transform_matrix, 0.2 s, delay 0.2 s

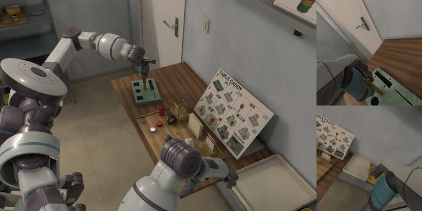R 676 -497 337, 0 0 -100, 100 0 0, 119, tips 21 -13 152, 30 130 154, 6 130 155. L 684 429 138, -1 1 -100, -38 -92 0, 11, tips 22 -41 153, 34 -73 154, 9 -71 155. Camera 386 -908 1122, 21 71 -67, 96 -28 0
right matrix: 0.001 1.000 -0.001 0.676 1.000 -0.001 0.001 -0.497 0.001 -0.001 -1.000 0.337; gripper: 0.119; thumb: 0.021 -0.013 0.152; index: 0.030 0.130 0.154; middle: 0.006 0.130 0.155
left matrix: 0.924 -0.382 -0.010 0.684 -0.382 -0.924 0.006 0.429 -0.012 -0.002 -1.000 0.138; gripper: 0.011; thumb: 0.022 -0.041 0.153; index: 0.034 -0.073 0.154; middle: 0.009 -0.071 0.155

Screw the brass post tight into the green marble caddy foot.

right matrix: 0.001 1.000 -0.001 0.675 1.000 -0.001 0.000 -0.497 0.000 -0.001 -1.000 0.337
left matrix: 0.463 -0.886 -0.007 0.683 -0.886 -0.463 0.003 0.430 -0.006 0.005 -1.000 0.137; gripper: 0.000; thumb: 0.023 -0.053 0.149; index: 0.033 -0.068 0.152; middle: 0.008 -0.064 0.151
